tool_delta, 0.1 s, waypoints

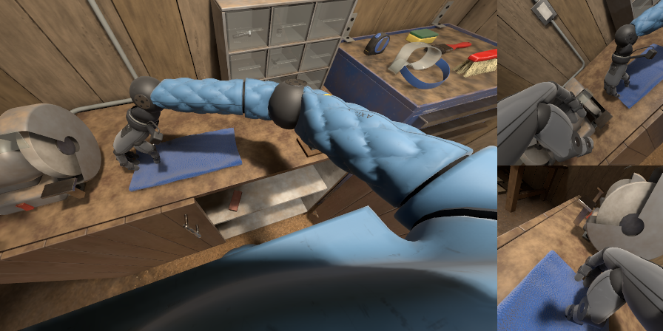R -307 413 273, 0 100 0, -96 0 -27, 42, tips 17 18 124, 26 76 125, 6 76 124, -15 77 121. L -410 149 79, 1 100 -7, 16 -7 -98, 34, tips 16 -22 123, 26 -72 125, 6 -72 124, -15 -73 121. Camera 1284, 0 84 54, 100 0 0

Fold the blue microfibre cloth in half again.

R500499504500500501499t500500500i500500499m500500500r500500500 L500500500500500500500t500500500i501500500r500500500
